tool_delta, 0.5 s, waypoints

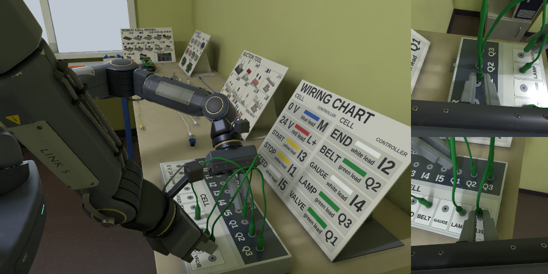R 1 399 405, 55 76 35, 54 0 -84, 11. L 79 399 520, 21 70 -68, -96 0 -29, 11. Base. Camera 1267, 0 42 91, 100 0 0

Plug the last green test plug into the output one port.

R497500505500501500489 L496497502500500500489 B500500500
